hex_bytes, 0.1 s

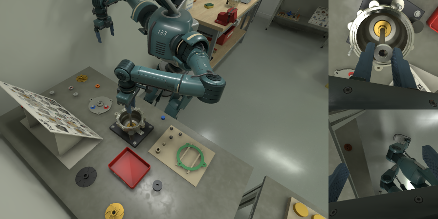R -352 597 1094, 0 100 0, 51 0 86, 110. L -113 594 488, 0 100 1, -35 1 -94, 26. Base. Camera 777, 5 77 63, 100 -6 0

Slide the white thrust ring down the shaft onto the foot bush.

8008008008008008000007E7802816800800800FE5800800800
